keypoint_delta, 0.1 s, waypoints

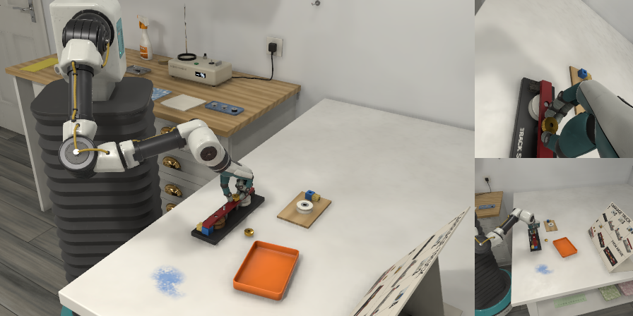R -1 764 1203, 0 100 0, 83 0 56, 17, tips 15 30 124, 23 62 125, 7 61 125, -10 43 56, -22 42 51. Base. Camera 825, 0 47 88, 100 -1 0

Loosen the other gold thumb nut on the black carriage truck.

R500500499513501506486501494t501527490i498486495m499486494r500500500l501500500 B500500500
